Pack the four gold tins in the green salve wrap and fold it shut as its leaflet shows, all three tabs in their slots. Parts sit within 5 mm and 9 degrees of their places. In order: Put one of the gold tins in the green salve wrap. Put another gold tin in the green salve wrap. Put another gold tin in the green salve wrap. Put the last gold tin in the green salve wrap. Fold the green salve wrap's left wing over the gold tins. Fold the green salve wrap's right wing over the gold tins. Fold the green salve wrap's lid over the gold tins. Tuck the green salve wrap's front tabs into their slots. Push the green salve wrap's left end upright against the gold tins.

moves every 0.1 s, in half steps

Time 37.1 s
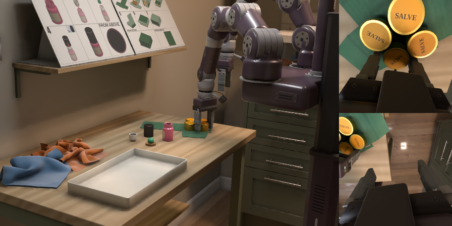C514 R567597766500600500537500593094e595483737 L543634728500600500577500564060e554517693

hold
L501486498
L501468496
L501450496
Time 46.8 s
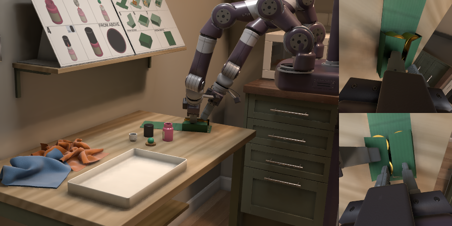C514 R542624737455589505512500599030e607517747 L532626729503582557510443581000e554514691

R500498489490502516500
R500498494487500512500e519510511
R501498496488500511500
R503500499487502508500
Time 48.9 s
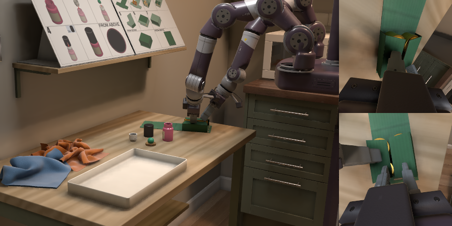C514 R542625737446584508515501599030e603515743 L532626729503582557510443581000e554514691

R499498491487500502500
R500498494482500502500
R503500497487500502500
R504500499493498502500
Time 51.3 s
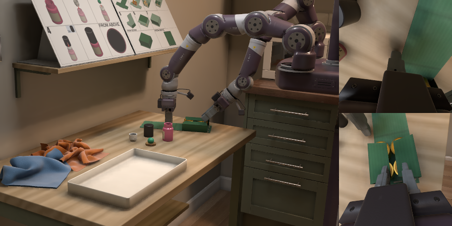C514 R542625737431571511516500599029e609521743 L505634724501600498512502599000e547525707

hold
hold
L499500502500500500500
hold
R506520502
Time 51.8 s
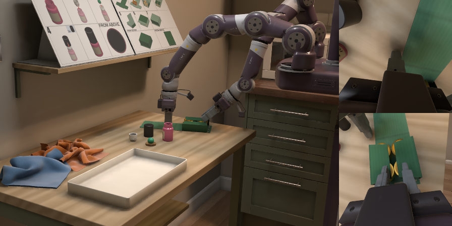C514 R542625737428568511516500599030e610523742 L505634724499600496511504599000e548525708

R506522502 L496506501
R506524502 L494514504
L497512509
L499504515500502500500
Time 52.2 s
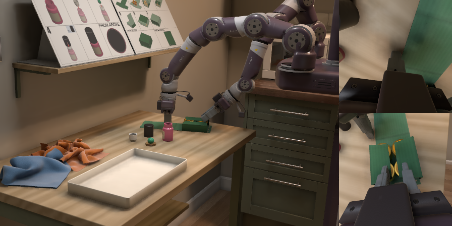C514 R542625736427568512516500599030e610523742 L504636725499600496511504599000e547528708

L500498513501502498500
L500494506499500496500
L499492504500500489500
L498492506499500485500
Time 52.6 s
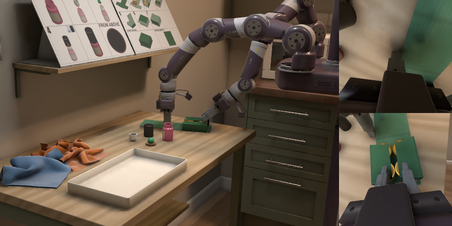C514 R542625736427568511516500599030e610523742 L504635726502600495513504599000e547529709

L498492506497502484500
R509524505 L498492506498504487500
L500490506503508492500
L502486507505512498500
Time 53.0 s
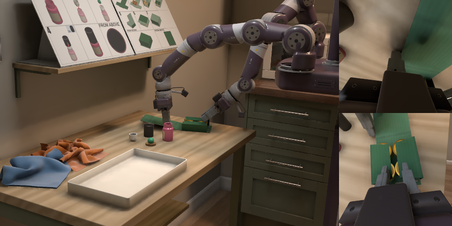C514 R542625736427568511516500599030e610523742 L504634726513599494517504599000e547535708

L504482506507512498500
L507480505511510500500
L508480503513510505500
L509478503516512508500
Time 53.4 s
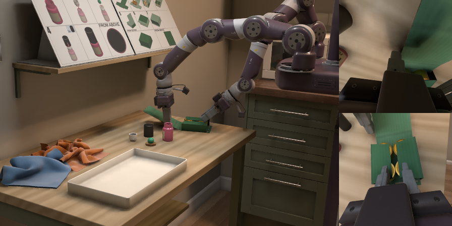C514 R542625736427568511516500599030e610523742 L505630727512599500525497597000e546528707

L512478502519518511500
L515476501521522512500
L515478501521526512500
L513482500521530514500
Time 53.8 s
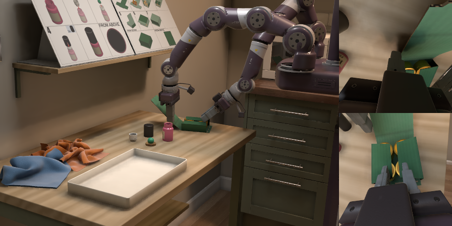C514 R542625736427568511515500599030e610523742 L507626727505599512538487592000e548516703

L513486500521536514500
L513486500521544514500
L511488500518550515500
L511490500517554517500
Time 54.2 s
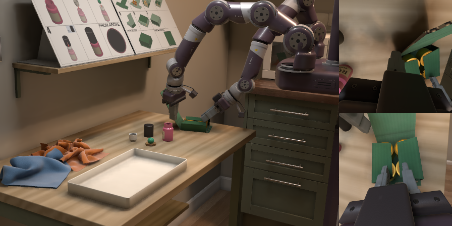C514 R542625736427568511515500599030e610523742 L510623726500596529568479570000e549512698

L508494501519558517500
L508494503519562519500
L507496505518564521500
L509496505521564524500
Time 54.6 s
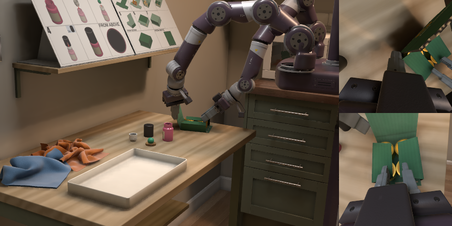C514 R542625736427568511515500599030e610523742 L512622727502591542594484531000e549513693

L511496504523556525500
L515496505524546521500
L522492499526528509500
L525488494525512496500
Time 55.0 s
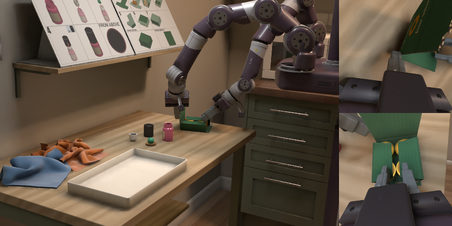C514 R542625736427568511515500599029e610523742 L515621727506582557600495496000e550516688

L521492495515504495500
L517502500505504498500
L516504508494506500500
L516506514483506500500
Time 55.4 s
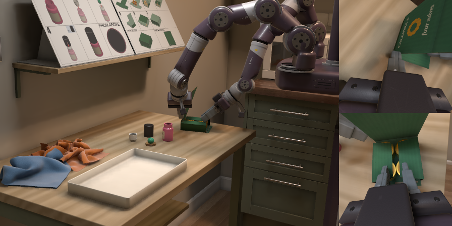C514 R542625736427568511516500599030e610523742 L519620726510579561600494492000e550516686

L517504525473506505500
L518506534465504509500
L517510536466500511500
L516512533475498510500
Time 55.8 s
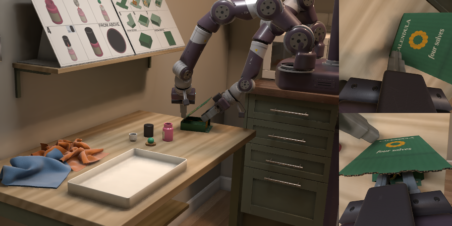C514 R542625736427568511516500599029e610523742 L521621731505591542600498491000e554510696

L512510521487500506500
L504504508
hold
hold
